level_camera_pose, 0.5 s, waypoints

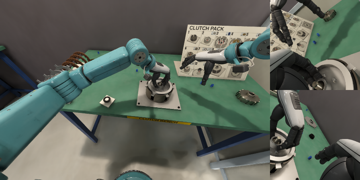R 264 277 351, -8 99 11, -55 -13 83, 96, tips 15 -12 123, 21 106 124, 4 106 125. L 125 341 356, 9 100 3, -92 10 -39, 27, tips 16 -26 124, 25 -69 125, 7 -67 124. Base. Camera 423, 0 74 68, 100 0 0
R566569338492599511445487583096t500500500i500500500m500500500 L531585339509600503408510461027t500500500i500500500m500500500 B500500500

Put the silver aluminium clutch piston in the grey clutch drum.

L531592339509600503408509461011t502482495i498510498m500507498
